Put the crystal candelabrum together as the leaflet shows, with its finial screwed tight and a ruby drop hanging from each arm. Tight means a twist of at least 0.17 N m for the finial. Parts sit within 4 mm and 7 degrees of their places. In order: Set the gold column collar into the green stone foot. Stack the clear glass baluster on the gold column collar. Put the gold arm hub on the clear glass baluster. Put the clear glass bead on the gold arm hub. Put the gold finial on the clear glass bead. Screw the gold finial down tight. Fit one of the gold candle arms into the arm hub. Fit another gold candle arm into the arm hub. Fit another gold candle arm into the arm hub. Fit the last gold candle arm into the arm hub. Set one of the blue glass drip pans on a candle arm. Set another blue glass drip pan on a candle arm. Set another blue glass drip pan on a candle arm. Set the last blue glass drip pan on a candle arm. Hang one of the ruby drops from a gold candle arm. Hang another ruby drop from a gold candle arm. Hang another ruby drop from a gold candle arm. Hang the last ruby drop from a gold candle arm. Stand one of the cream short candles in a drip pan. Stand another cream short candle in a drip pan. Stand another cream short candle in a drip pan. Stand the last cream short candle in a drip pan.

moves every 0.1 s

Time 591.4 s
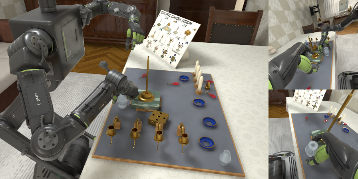C533 R489639445472591531574500567077t515501624i523594626m506593625r490540566l479539560e440619355 L497602501475585453458534584032t515485624i515421626m507456574r490459566l479461560e448575599

Rt500506500i500497499m500495500
Rt500506500i500494500m500495500
Rt500505500i500493500m500495500
Rt500505500i500493500m500495500
Rt500505500i500494500m500495500
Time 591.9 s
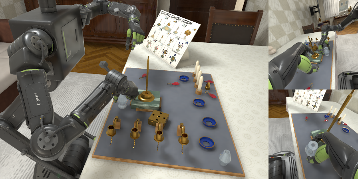C533 R489639445472591531574500567059t515510624i523585625m506584625r490540566l479539560e440619355 L497602501475585453458534584032t515485624i515421626m507456574r490459566l479461560e448575599

Rt500504500i500494500m500495500
Rt500504500i500495500m500495500
Rt500504500i500495500m500495500
Rt500504500i500496500m500495500
Rt500501500i500499500m500499500
Rt500512499i500495500m500495499r500500498l500500499
Rt501524496i499490499m500490497r500500497l500500497
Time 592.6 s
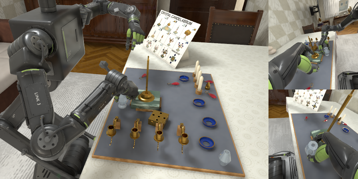C533 R489639445472591531574500567047t515516624i524577625m506578625r490540565l479539559e440619355 L497602501475585453458534584032t515485624i515421626m507456574r490459566l479461560e448575599

Rt502528493i499487498m500486496l501500497
Ri499487498r500500497l501501497
Rt502528492i499484497m499484495r500500497
Rt502528493r500500497l500500498
Rm499484496r500500497l500500498
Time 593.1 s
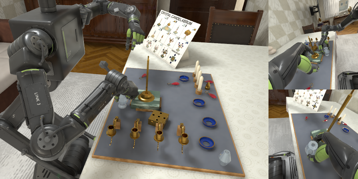C533 R489639445471591531574500567045t516518624i524577625m506577625r491540560l479540555e440619355 L497602501475585453458534584032t515485624i515421626m507456574r490459566l479461560e448575599

hold
Rr500501497l500501498
hold
hold
Rr499501499l500501499
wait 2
R499506500r500502499
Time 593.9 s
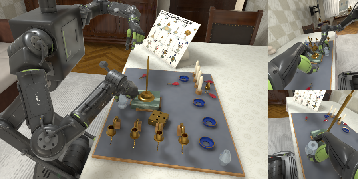C533 R489639445471591531574500567045t516517624i524577625m506577625r490542557l478541552e440619355 L497602501475585453458534584032t515485624i515421626m507456574r490459566l479461560e448575599

R499505500
R499502500
R499499500
R499497499
R499497499
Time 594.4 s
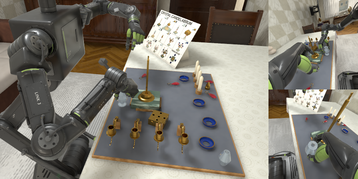C533 R489636445472591531574500567045t515517624i524576625m506577625r490543556l478541551e441618355 L497602501475585453458534584032t515485624i515421626m507456574r490459566l479461560e448575599

R499500499
R499502499
hold
hold
hold
R500503500
